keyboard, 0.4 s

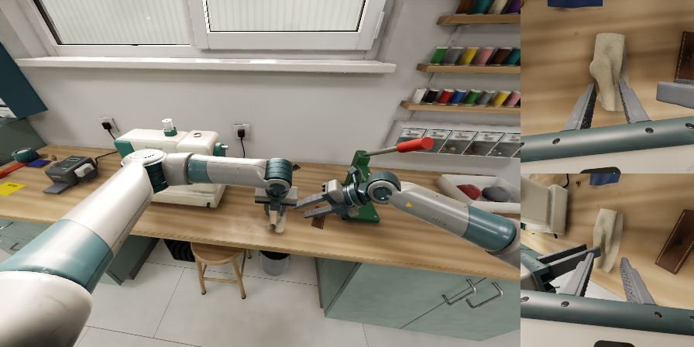R 149 494 433, -66 69 30, 70 71 -8, 48. L 53 526 454, 3 94 34, 99 1 -11, 42. Base. Camera 588, 0 61 80, 100 0 0

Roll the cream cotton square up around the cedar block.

R> d5 f3 s5 i1 e2 l1 z3 L> d1 f20 w5 k6 j1
